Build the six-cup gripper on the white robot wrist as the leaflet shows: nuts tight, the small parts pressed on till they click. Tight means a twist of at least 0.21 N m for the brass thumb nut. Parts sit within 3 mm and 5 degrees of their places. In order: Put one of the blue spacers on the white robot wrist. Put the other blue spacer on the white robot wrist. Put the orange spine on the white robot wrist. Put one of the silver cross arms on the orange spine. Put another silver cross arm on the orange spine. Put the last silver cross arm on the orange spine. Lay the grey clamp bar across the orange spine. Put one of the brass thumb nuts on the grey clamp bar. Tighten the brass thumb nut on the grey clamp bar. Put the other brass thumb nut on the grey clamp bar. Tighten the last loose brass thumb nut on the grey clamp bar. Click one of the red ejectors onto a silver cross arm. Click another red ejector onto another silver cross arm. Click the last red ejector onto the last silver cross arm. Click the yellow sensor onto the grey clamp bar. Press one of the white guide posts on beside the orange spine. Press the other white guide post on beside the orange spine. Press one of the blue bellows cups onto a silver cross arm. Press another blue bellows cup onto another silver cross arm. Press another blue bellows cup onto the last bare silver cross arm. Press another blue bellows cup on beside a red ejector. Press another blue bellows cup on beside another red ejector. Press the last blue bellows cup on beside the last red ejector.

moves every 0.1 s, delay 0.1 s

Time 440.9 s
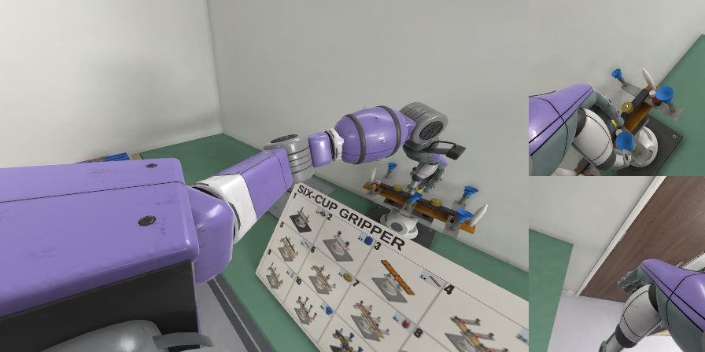C532 R616511163500600500596500529096t515488623i521606624m504606625r487607622e548507116 L610574351502600501407502464036t515479624i524428625m506428625r490460566e514543335 E563532

hold
L500499499t500494500i500505500m500506500
Lt500488500i500511500m500511500
L500500499t500488500i500512500m500512500
Lt500497499i499502499m500502499
L500502500t501487496i499506498m500507497r500500499
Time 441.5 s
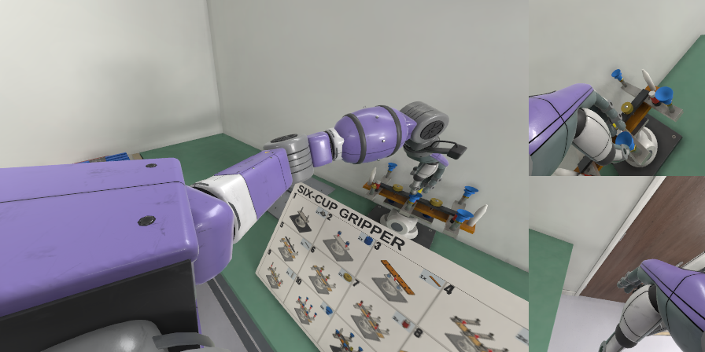C532 R616511163500600500596500529096t515488623i521606624m504606625r487607622e548507116 L610574351502600501407502464017t515469625i524438626m506438625r490460566e514543335 E563532

Lt499497500i500503500m500503500r500500501
L499503500t499500501i500502501r500500501
L499504500t499503502m500498501
L500506500t501490497i499505498m500505498r500500498
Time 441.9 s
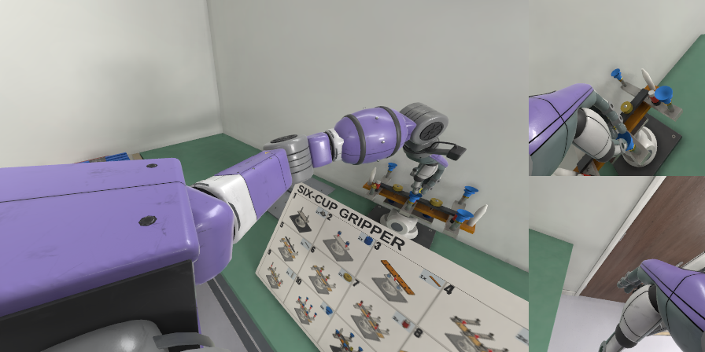C532 R616511163500600500596500529096t515488623i521606624m504606625r487607622e548507116 L610575351502600501407502464008t515464624i524441625m506442625r490460566e514543335 E563532

L500507500t500499500i500502500m500501500r500500499
L500509500500500500500t501495498i500503499m500502499
L500509500t501495499r500499498
L500509500t501494498m500501500r500500497
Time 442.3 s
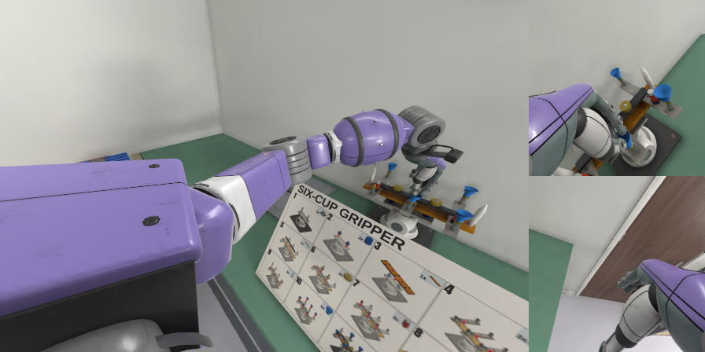C532 R616511163500600500596500529096t515488623i521606624m504606625r487607622e548507116 L610576351503600501407503464003t515462623i523444624m506444624r490460565e513544335 E563532

Lt501493498i500501500r500500497
Lr500500497
L501509500500500501500t501494498r500500497
L501508500i500500501
